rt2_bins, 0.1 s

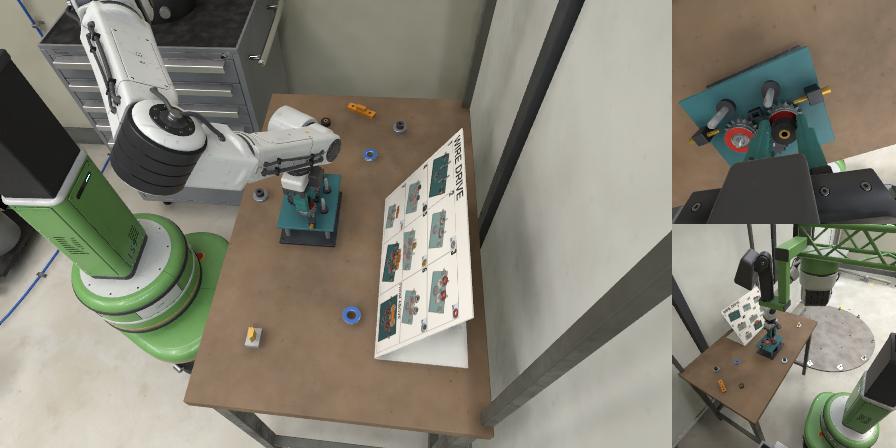R 619 -90 115, 0 0 -100, -24 -97 0, 29. Base. Camera 781 -702 935, -9 55 -83, 100 7 -6

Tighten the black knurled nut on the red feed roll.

0 128 128 128 128 128 82 200 128 128 128
